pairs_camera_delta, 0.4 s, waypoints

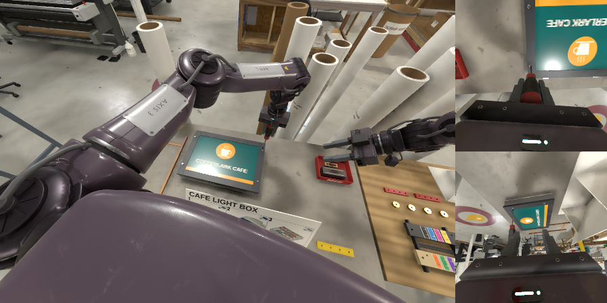R 349 4 530, -67 20 71, -31 80 -51, 47. L 185 -87 688, 0 54 84, -94 -30 19, 29. Base. Head 23 57. Camera 1625, 0 -54 -84

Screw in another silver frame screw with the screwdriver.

R: position x=-1 y=+0 z=+0 rotation rx=+0.1 ry=+0.4 rz=-0.3 | L: position x=+0 y=+3 z=+4 rotation rx=+0.1 ry=+1.9 rz=+2.7 grip=-29 | base forward=+0 left=+0 turn_left=+0.0
